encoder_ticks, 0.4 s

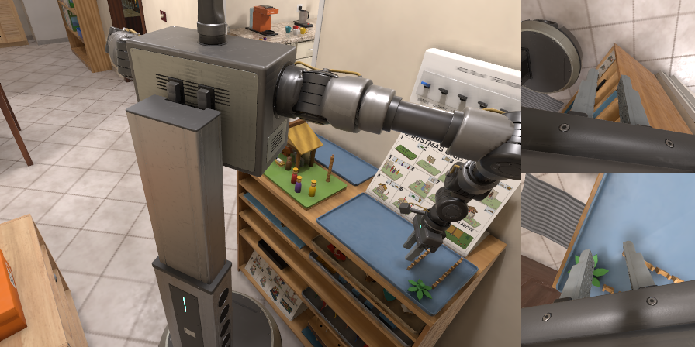R joints 60 98 -111 107 -41 3 -9, 180 -576 112, -3 21 -98, 97 22 2, 36. L joints 78 56 -106 110 -67 -15 50, 421 380 134, 1 0 -100, 100 -4 1, 25. Torso joints 934. Base. Camera -609 -432 862, 73 33 -59, 43 -90 4
2726,3168,787,3269,1587,2080,1942,36,2935,2687,838,3301,1287,1874,2612,25,934,0,0,2048

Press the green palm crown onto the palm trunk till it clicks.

2666,3149,728,3132,1685,2150,1813,36,2935,2688,838,3300,1287,1874,2611,25,934,0,0,2048
